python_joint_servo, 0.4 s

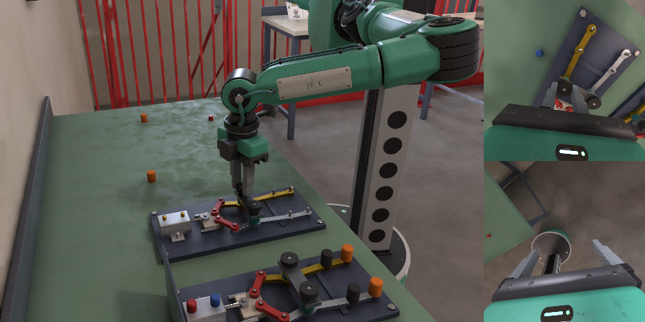R joints 94 64 -67 119 -74 112 -116, 456 -321 1144, -1 0 -100, -9 -100 0, 110. L joints 44 96 -55 103 91 -78 43, 426 615 926, 0 0 -100, -56 83 0, 28. Torso joints 627. Base. Camera 471 1393 1397, -5 -88 -47, -100 6 0
right.servo_j([1.640, 1.122, -1.165, 2.084, -1.296, 1.959, -2.028])
right.gripper.move(0.110)
left.servo_j([0.765, 1.670, -0.965, 1.804, 1.594, -1.361, 0.751])
left.gripper.move(0.028)
torso.move(0.627)
base.move(0.000, 0.000, 0.000)

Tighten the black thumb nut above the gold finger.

left.servo_j([0.743, 1.673, -0.947, 1.803, 1.598, -1.356, -0.221])
left.gripper.move(0.000)
